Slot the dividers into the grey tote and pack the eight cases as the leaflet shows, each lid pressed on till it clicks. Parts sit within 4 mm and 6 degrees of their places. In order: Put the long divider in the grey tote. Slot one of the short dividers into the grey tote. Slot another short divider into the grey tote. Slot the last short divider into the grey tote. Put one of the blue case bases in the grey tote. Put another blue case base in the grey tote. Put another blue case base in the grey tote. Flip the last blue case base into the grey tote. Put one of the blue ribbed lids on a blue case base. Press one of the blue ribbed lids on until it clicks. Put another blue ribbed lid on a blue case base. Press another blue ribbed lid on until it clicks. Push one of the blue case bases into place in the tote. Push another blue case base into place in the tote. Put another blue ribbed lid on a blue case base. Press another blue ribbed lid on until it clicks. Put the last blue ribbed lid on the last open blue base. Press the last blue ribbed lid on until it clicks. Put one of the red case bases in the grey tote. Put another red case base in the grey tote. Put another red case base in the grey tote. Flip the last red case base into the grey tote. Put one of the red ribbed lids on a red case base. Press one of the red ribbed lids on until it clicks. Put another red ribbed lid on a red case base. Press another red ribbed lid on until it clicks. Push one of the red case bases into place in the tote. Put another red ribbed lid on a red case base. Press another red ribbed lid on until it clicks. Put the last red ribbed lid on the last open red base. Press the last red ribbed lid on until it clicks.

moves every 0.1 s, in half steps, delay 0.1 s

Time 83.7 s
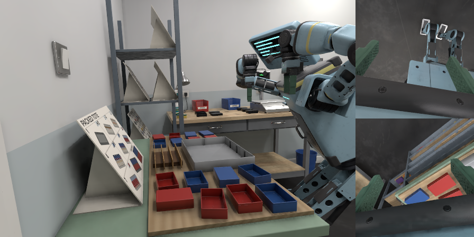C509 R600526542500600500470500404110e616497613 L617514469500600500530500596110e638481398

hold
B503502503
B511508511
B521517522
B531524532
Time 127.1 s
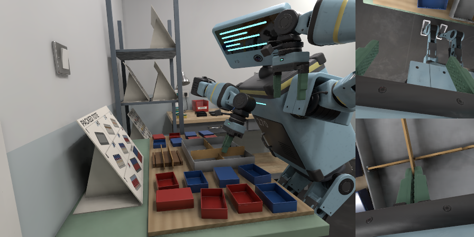C509 R545571457459591496488498599002e531504525 L585514410500600500491500600110e632481353

R501514502
R500514500
R500514500
R500512500
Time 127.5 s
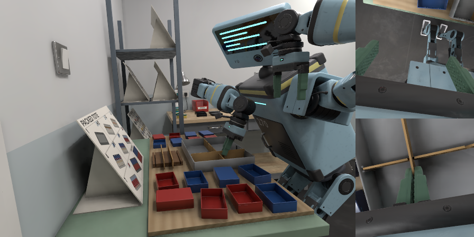C509 R545574457459591496487498599002e531506525 L585514410500600500491500600110e632481353

R500510500
R500508500
R500508500
hold
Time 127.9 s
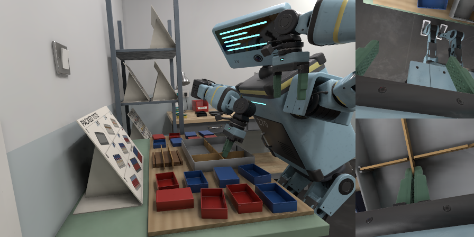C509 R545576457458591496488498599002e531507525 L585514411500600500491500600110e632481353

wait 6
R500506500499500498514
R500504500499500498513
R497498500500500500500
hold
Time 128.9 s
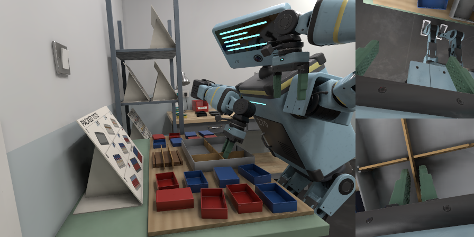C509 R545576457459591496488499599015e531507525 L585514410500600500491500600110e632481353

R502496499
hold
R500500500
hold
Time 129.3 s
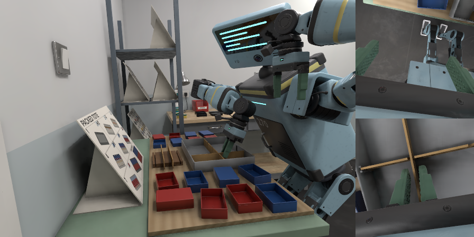C509 R545576457458591496488499599015e531507525 L585514410500600500491500600110e632481353

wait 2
R500490500
R500480500500500500505
R500466500
R497456500500498500500
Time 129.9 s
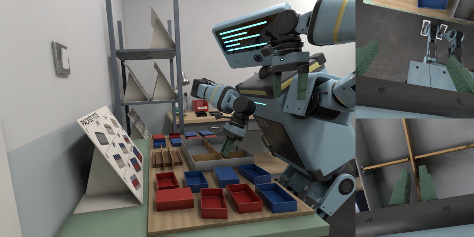C509 R545573457458591496488499599020e531506525 L585514410500600500491500600110e632481353

R487458502500492500500
R476464505500484500500
R465480510500474500500
R458494513500468500503
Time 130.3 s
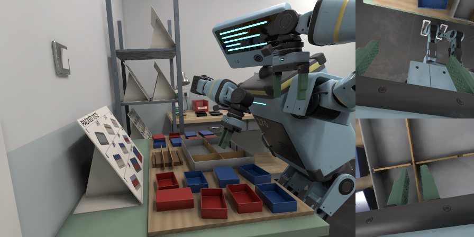C509 R542565458459591493481499598020e530501530 L585514410500600500491500600110e632481353

R455500513500466500500
R457498512500466500495e491502556
R457498512500466500500e493504555
R457500512500466500500e493512555
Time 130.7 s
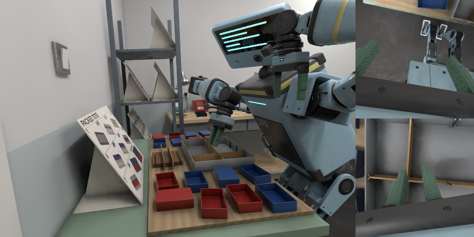C509 R533564461462591483457499590023e528502542 L585514411500600500491500600110e632481353

R457502512497466500500e494516554
R458500513499466498500e498512551
R455498513500466500500
R457500512500466500500
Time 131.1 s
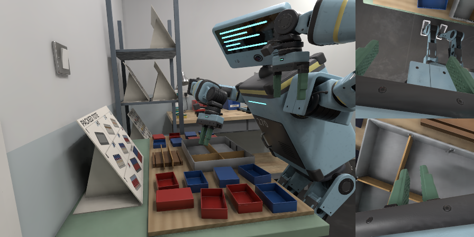C509 R522564464469591473433499574018e527506556 L585514411500600500491500600110e632481353

R458498513500466500500
R458500513498466501500
R458500513498466501500
R459498515500466500500
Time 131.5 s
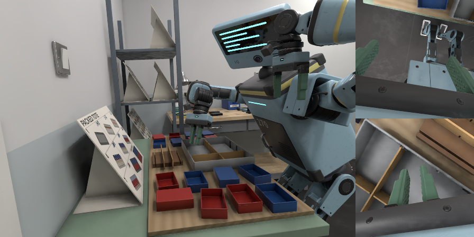C509 R514564466475591466418499557018e527508562 L585514411500600500491500600110e632481353

R459498515500466500500
R459500512500466500500
R457500512500466500500
R458500513500466500500
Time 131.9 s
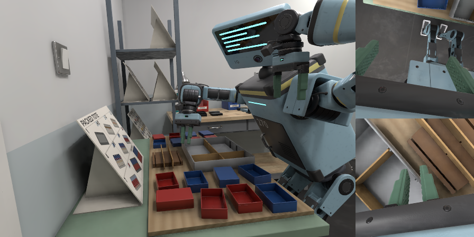C509 R505563470485591461406499535018e527512567 L585514411500600500491500600110e632481353

R459500515500466500500
R457500516500466500500
R457502516500466500500
R461506514498466501503
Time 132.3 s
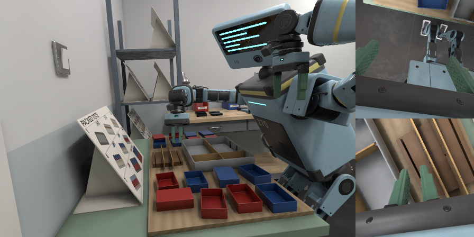C509 R495563473496591458400500510018e527517567 L585514411500600500491500600110e632481353

R467516512500472500500
R474524509500480500495
R486532505
R496534501500498500496
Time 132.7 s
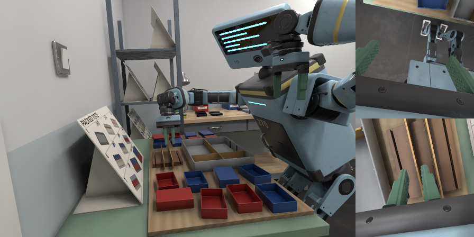C509 R488566476505591458401500489019e526521564 L585514410500600500491500600110e632481353

R499532498e500508500
R500526500
R500518500
R501510502
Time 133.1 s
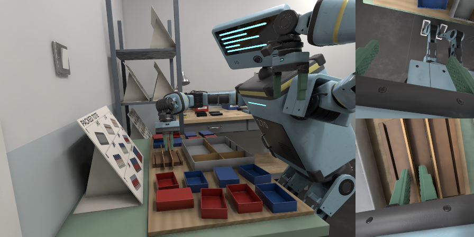C509 R488573476506591458401500487015e526523563 L585514410500600500491500600110e632482353

R503506500
R500502500
hold
hold
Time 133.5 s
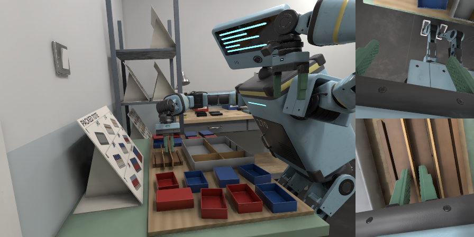C509 R488575476505591458401500488015e526524564 L585514411500600500491500600110e632482353

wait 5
R500500500500498500496
R502500499500498500491
hold
R500500500498500501495
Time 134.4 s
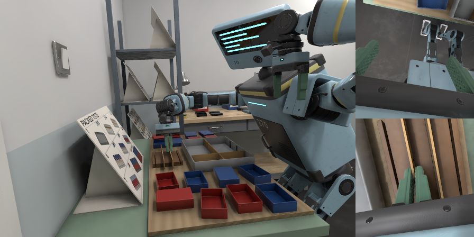C509 R488575476506591458401500487003e526524563 L585514411500600500491500600110e632482353

R500500500
hold
hold
R500498500
R500492500
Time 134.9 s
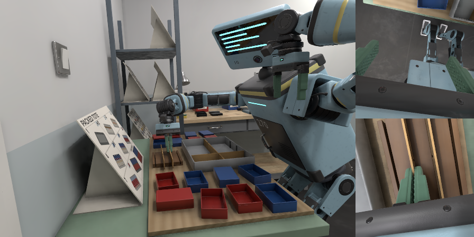C509 R488575476505590458401500487002e526524564 L585514411500600500491500600110e632482353

R500484500
R500476500
R502466499
R502456499
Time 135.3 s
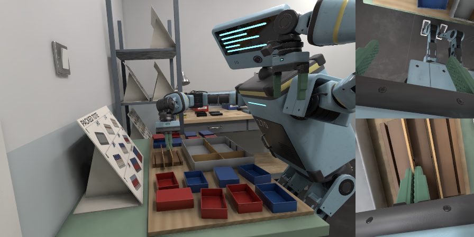C509 R488571476505590457401499487002e526523564 L585514411500600500491500600110e632482353

R503450498
R506450498503504500500
R519464499502516499500
R533482501500528500500
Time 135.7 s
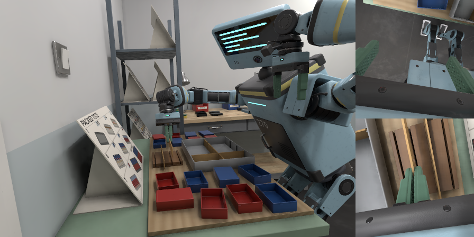C509 R489561475505591458401499488002e526518564 L585514411500600500491500600110e632482353

R538496502498534501500
R540498501500534500500
R540500501500534497500
R538500502499534498500
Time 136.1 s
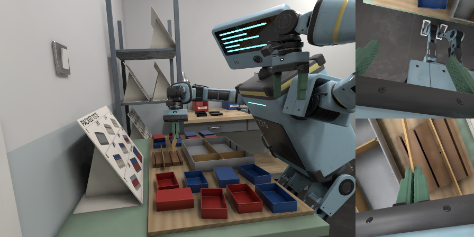C509 R498559475493591458401499515002e528513571 L585514411500600500491500600110e632482353

R540502503500534500500
R540502503500536500500e506472508
R541502502500536500500
R541502502500534500500
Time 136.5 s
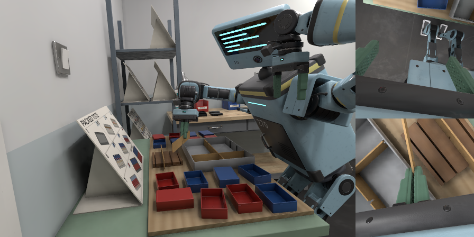C509 R505559476484590461407500537002e529509573 L585514411500600500491500600110e632481353

R540504501502534499500
R539500499502534499500
R540500501500534500500
R538500502500536500500
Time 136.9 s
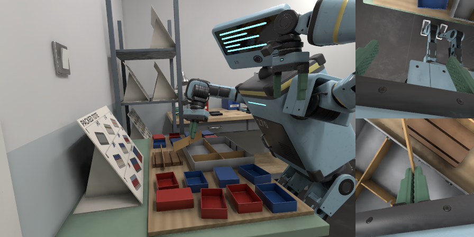C509 R514559476474591466420499560002e530505571 L585514411500600500491500600110e632481353

R538500502500536500500
R541500502500534500500
R541500502500534500500e501476467
R543502501502534499500
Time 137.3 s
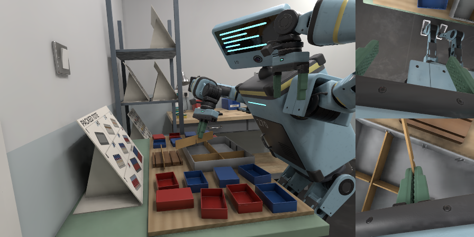C509 R523559476466590474438499579002e529501566 L585514410500600500491500600110e632481353

R542502504502534499500
R542502504500536500500
R542504504500536500500
R540504503500534500500
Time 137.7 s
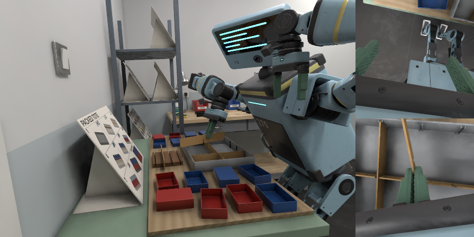C509 R532560477460590484461499592002e529497558 L585514410500600500491500600110e632481353

R537504503500532500500
R532508504500528500500
R521514502500516500500
R511516502500506497500
